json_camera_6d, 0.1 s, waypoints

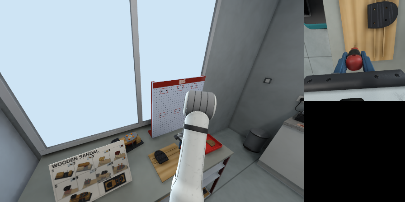R 227 368 774, -10 92 39, -46 -39 80, 32. Base. Camera 843, 0 -90 -43
{"arm": {"position": [0.227, 0.368, 0.774], "rotation": [-0.882, 0.098, -0.460, -0.460, -0.389, 0.798], "gripper": 0.032}, "base": [0.000, 0.000, 0.000]}

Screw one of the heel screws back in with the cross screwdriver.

{"arm": {"position": [0.227, 0.369, 0.775], "rotation": [-0.888, 0.185, -0.422, -0.460, -0.388, 0.798], "gripper": 0.030}, "base": [-0.001, 0.000, 0.000]}
